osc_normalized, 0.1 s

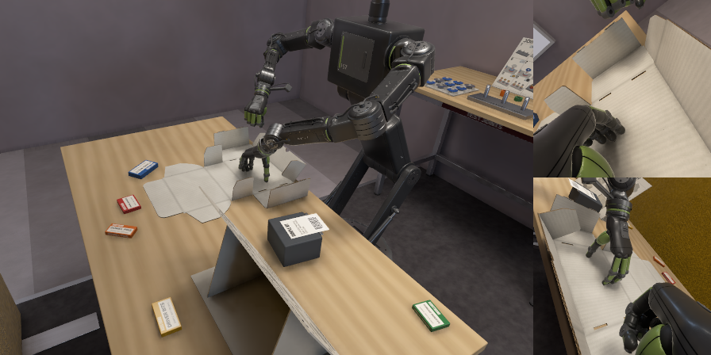R 372 -197 87, 14 13 -98, 74 65 20, 6, tips 16 16 107, 20 31 83, 6 43 74, -10 40 66, -22 39 59. L 475 -12 16, 1 -1 -100, -16 99 -1, 80, tips 15 3 124, 22 -93 126, 4 -91 124, -12 -95 122, -28 -95 107. Base. Camera 1045 998 729, -44 -72 -53, -87 50 3

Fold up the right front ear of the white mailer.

[-0.061, -0.016, -0.007, -0.003, 0.010, -0.075, 0.87, 0.000, 0.000, 0.000, 0.000, 0.000, 0.000, 0.000, 0.000, 0.000, 0.000, 0.000, 0.000, 0.000, 0.000, 0.000, -0.002, 0.000, 0.001, 0.000, 0.000, 0.000, -0.64, 0.000, 0.000, 0.000, 0.000, 0.000, 0.000, 0.000, 0.000, 0.000, 0.000, 0.000, 0.000, 0.000, 0.000, 0.000, 0.000, 0.000, 0.000]
